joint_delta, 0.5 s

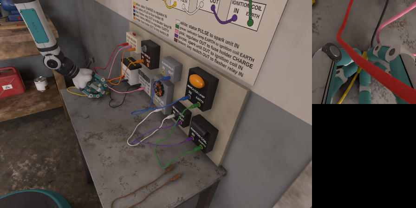R joints -15 53 116 50 -35 96, 620 36 21, 61 -29 -73, -61 -76 -21, 23, tips 0 -21 146, 20 -7 146, 12 16 147, -9 15 145, -16 -7 145. Torso joints 750. Base. Camera 216 -711 553, 59 55 -59, 71 -70 5

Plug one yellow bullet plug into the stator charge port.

R501511494495497505485t500508500i492503500m495493500r502494502l505503502 B500500500
